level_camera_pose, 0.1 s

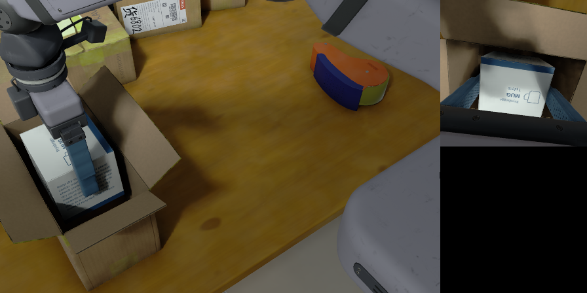R -226 567 476, 0 100 0, 57 0 -82, 109. Camera 723, 0 75 66, 100 1 0
R443642369500600500557500418109

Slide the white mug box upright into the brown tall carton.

R444651369500600500557500418106
